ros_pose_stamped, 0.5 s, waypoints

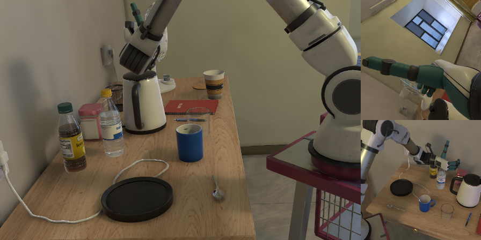R 340 -756 349, -22 -98 0, -98 22 0, 30, tips 118 2 56, 21 49 115, 4 45 115, -11 43 111. Camera 1086 288 559, -60 -72 -36, -75 66 -7
pose: {position: {x: 0.3402, y: -0.7563, z: 0.3495}, orientation: {x: 0.443, y: -0.551, z: 0.442, w: 0.553}}
gripper: {position: 0.0296}
thumb: {thumb_x: 0.1184, thumb_y: 0.0023, thumb_z: 0.0559}
index: {index_x: 0.0211, index_y: 0.0487, index_z: 0.1149}
middle: {middle_x: 0.0043, middle_y: 0.0449, middle_z: 0.1152}
ring: {ring_x: -0.0112, ring_y: 0.0434, ring_z: 0.1111}

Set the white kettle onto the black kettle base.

pose: {position: {x: 0.3438, y: -0.7709, z: 0.1486}, orientation: {x: 0.449, y: -0.545, z: 0.450, w: 0.546}}
gripper: {position: 0.0247}
thumb: {thumb_x: 0.1185, thumb_y: 0.0021, thumb_z: 0.0561}
index: {index_x: 0.0200, index_y: 0.0407, index_z: 0.1154}
middle: {middle_x: 0.0049, middle_y: 0.0428, middle_z: 0.1143}
ring: {ring_x: -0.0109, ring_y: 0.0416, ring_z: 0.1101}
